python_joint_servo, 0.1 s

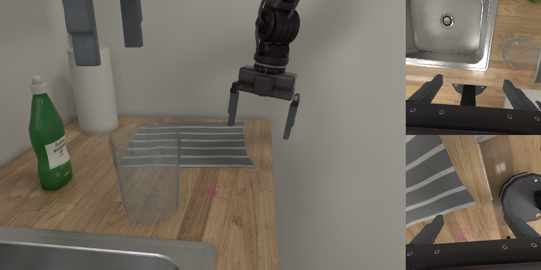R joints 74 93 -79 127 -78 -6 46, 362 -369 94, 14 3 -99, -97 22 -13, 110. L joints 135 0 -121 75 -75 51 159, 512 -6 315, 0 0 -100, 0 -100 0, 110. Torso joints 808. Camera 361 350 360, 16 -92 -37, -99 -16 -3
right.servo_j([1.286, 1.617, -1.377, 2.215, -1.354, -0.103, 0.805])
right.gripper.move(0.110)
left.servo_j([2.358, -0.001, -2.108, 1.307, -1.304, 0.889, 2.779])
left.gripper.move(0.110)
torso.move(0.808)

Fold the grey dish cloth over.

right.servo_j([1.268, 1.562, -1.374, 2.206, -1.377, -0.169, 0.684])
